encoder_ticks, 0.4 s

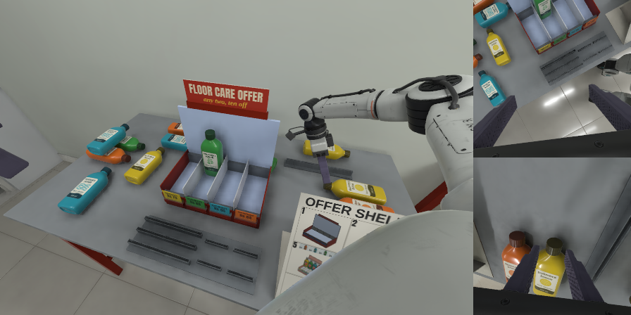R joints 92 60 -124 64 97 -89 -43, 372 -559 70, -45 -16 -88, 67 -72 -21, 45. L joints 113 38 -77 88 112 -102 -9, 469 140 438, 10 -24 -97, -92 -38 0, 128. Torso joints 397. Base. Head -30 43. Camera 142 -41 591, 63 -37 -68, -50 -87 0
3093,2725,635,2781,3155,1040,1560,45,3334,2475,1175,3052,3322,887,1946,128,397,0,0,2048,1706,2538

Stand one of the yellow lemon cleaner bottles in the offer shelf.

3041,2729,639,2773,3149,1093,1561,45,3334,2475,1175,3052,3322,887,1946,128,397,0,0,2048,1706,2538
